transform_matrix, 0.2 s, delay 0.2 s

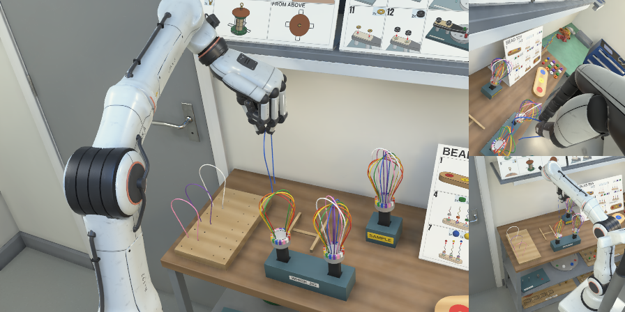R 535 -178 441, 1 0 -100, -15 -99 -1, 0, tips 21 56 177, 23 76 179, 9 62 100, -14 58 89, -30 57 81. Base. Camera -477 -362 1098, 79 21 -57, 15 -98 -14
matrix: 0.988 -0.151 0.013 0.535 -0.151 -0.988 0.004 -0.178 0.012 -0.006 -1.000 0.441; gripper: 0.000; thumb: 0.021 0.056 0.177; index: 0.023 0.076 0.179; middle: 0.009 0.062 0.100; ring: -0.014 0.058 0.089; little: -0.030 0.057 0.081
base: 0.000 0.000 0.000

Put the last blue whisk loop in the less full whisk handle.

matrix: 0.988 -0.151 0.020 0.535 -0.151 -0.989 0.001 -0.182 0.020 -0.004 -1.000 0.434; thumb: 0.022 0.058 0.176; index: 0.024 0.074 0.179; middle: 0.009 0.062 0.101; little: -0.030 0.057 0.080
